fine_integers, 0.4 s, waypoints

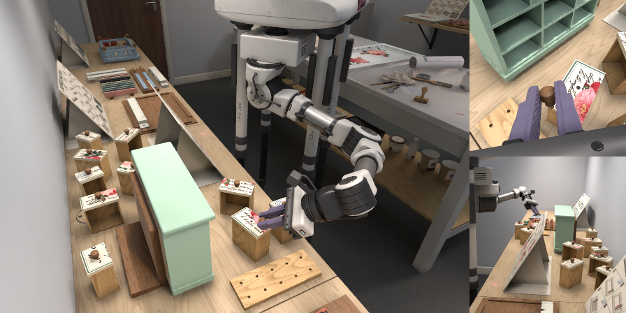R 685 203 169, 12 -80 -58, -93 -30 22, 16. Base. Camera 1205 406 718, -73 -40 -55, -48 88 0
68499,20280,16914,19428,-12523,7830,1646,0,0,0

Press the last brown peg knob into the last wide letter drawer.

64795,17793,17040,14094,-13754,10373,32,-1,2,0
